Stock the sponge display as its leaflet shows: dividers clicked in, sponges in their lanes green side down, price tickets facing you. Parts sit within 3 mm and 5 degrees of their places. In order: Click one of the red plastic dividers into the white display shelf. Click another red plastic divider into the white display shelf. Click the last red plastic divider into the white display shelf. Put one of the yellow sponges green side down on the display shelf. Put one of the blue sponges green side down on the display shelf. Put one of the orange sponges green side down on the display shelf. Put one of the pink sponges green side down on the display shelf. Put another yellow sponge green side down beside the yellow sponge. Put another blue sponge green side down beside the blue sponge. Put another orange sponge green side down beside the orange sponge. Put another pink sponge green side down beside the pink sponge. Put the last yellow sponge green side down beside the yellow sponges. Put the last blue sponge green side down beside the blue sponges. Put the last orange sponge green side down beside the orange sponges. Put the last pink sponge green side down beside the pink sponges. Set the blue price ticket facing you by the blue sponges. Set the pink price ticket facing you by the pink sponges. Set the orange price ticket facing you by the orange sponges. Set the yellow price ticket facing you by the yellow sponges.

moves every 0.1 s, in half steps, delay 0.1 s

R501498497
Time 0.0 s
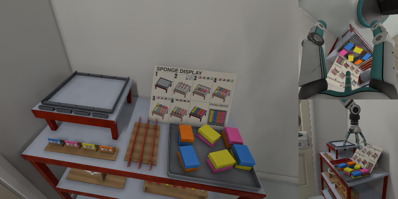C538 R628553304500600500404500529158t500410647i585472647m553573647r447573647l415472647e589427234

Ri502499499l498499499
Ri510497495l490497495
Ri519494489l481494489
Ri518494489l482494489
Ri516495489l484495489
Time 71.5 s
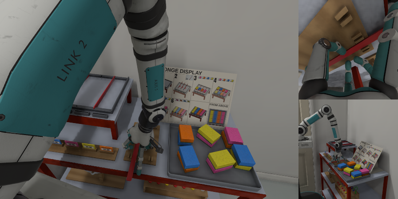C538 R490645345474596504405473514029t500478632i613463629m513519633r486519633l387463629e492488314

R498504497
Rt500501501m499498500r501498500
Rt500504501m497496500r503496500
Rt500504501r503496500
Rt500504501m497496500r503496500
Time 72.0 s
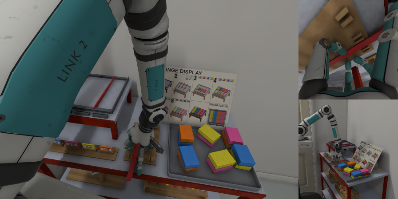C538 R491645345473596504405473514026t500479632i613463629m513517633r487517633l387463629e492488314

Rt500499501m497496500r503496500
Rm497496500r503496500
Rt500498500m497495499r503495499
Rm497495499r504495499
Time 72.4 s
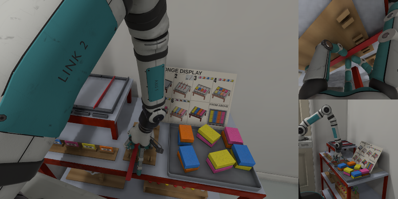C538 R490645345473596504405473514016t500482632i613463629m509512633r491512633l387463629e492488314

Rm497496500r503496500
Rm497496500r503496500
Rm496496500r504496500
Rm495495501r505495501
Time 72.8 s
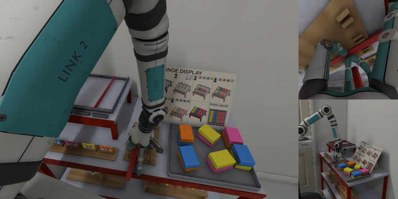C538 R490645345473596505405473514009t500482632i613463629m507507633r493507634l387463629e492488314

Rt500501500m498499498r502499498
Rt500503499i498501502m496498496r503498496l502501502
Rt500505498i494502505m496498495r504498495l506502506
Ri493502506l507502506
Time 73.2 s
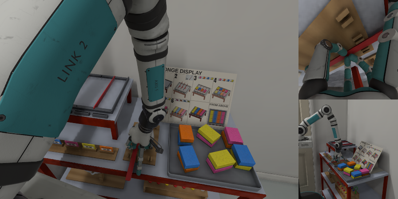C538 R490645345473596505405472514006t500483631i612464630m506505633r493505633l387464629e492489314

Ri494502505l508502507
Rt500502499i494502505r504498498l509502508
Rt500501500i494502505m496499499r504499499l510502508
Ri494502505r504499498l508502506
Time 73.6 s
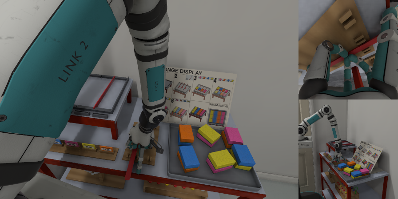C538 R491645346473596506405473514003t500485631i606466635m506504632r494504632l390465632e492488313

Ri497501502
Rt500501500m496499498r504498498
R498502497497500499500t500502499r505498497l506501505
R498500497497500495500i497501503l505500503
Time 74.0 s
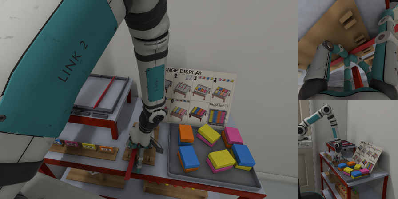C538 R491645345473596505405473514002t500486631i604466637m506503632r494504632l390465632e492488313

R498496497496500493500t500498500i499500500m499503499r501503499l504500503
R496494498496500491500t500492501i506498495m505511500r495511500l499499499
R497496499495500489500t500489502i509497492m508515501r492516501l495498496
R497498502495500486500t500491502m508515501r492514501
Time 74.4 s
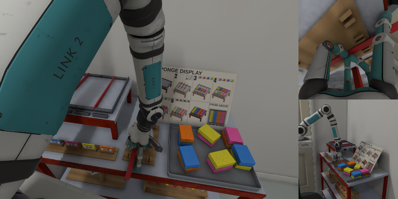C538 R490645345478598504403478514007t500484631i602467639m507506632r493506632l394466635e490487313

R498498504497500485500t500495501i508497493
R496496505498500487500l496499496
R496498505498500487500r499502500
R498500504498500487500l496499496
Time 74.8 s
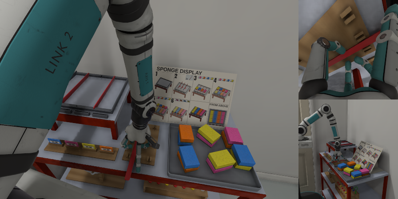C538 R490644346488599502402488515033t500475633i610464632m514520632r485520633l390465632e485486315

R498502504498500487500l496498496
R499502503499500488500l498499497
R500504500500500493500l497499497
R499504498499500496500
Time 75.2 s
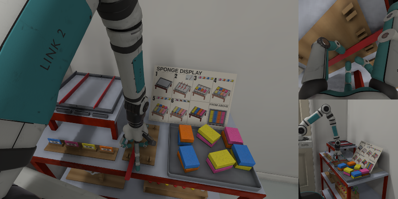C538 R490645348498600500401498515034t500475633i612463630m515521633r485520633l388464630e481486316

Rl497499497
Rl496499496
hold
Rl496498496
Rl499499498
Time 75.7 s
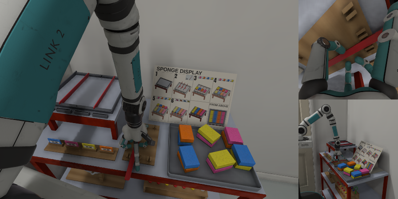C538 R490645348500600500401500515034t500475633i612463630m515521633r485521633l387464629e480486317

R502500499l500500499
R502502499l501500501
R501504497
R501504497500502500500l501501501
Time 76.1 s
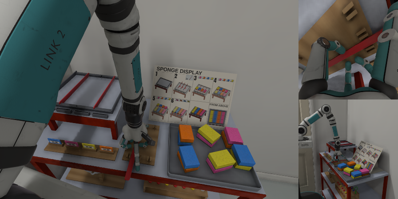C538 R490646348500600500401500515034t500475633i612463630m515521633r485521633l386463628e480487317

R501504497l501501501
R502504499
Rl502500502
Rl503500503
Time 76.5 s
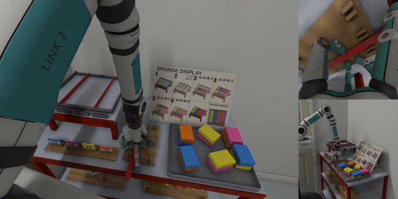C538 R490647348500600501401500516034t500475633i612463630m515521632r485521633l385463627e480487318

Rt500503500m498497500r502497500l502500502
Rt500505500m497496500r503496500
Rr503496500
Rt500504500m497496500r503496500
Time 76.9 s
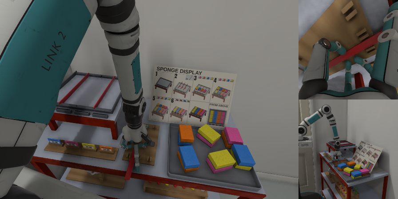C538 R490647348500600501401500516026t500479633i612463630m513518632r487517633l386463628e480487317

Rt500504500m497496500r503496500
Rt500499500m497496500r503496500
Rm497496500r503496500
Rm497496500r503496500
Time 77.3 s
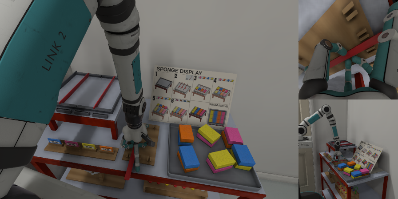C538 R490647348500600501401500515019t500480633i612463630m510514633r490514633l386463628e480487317

Rm497496500r503496500
R501500497m497496500r503496500
Rm497496500r503496500
Rm497495500r500500499
Rt500502499m499499499r501499499
Rt500504497i499501501m499498497r502497497l503501502
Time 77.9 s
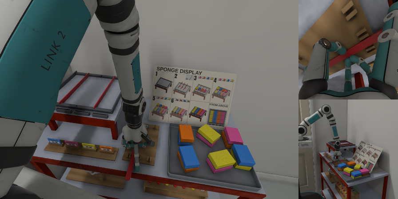C538 R490646348500600501401500516014t500477633i612463630m507509634r493509634l386463628e480487317

Rt500505497i496501504m499498497r503496497l506502505
Ri494502505m498497497l507502507
Ri494502505l508502507
Rt500504498i494502505
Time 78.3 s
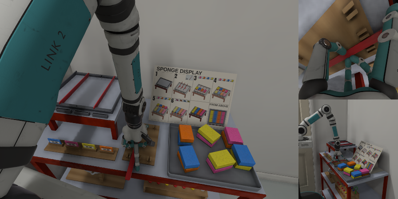C538 R490646348501600502401500516014t500478632i608465633m507509633r493509633l388464630e480487317

R501500494i494502505
R501498494
R504494495i498501502l506502505
R507490496i501500499l506502505
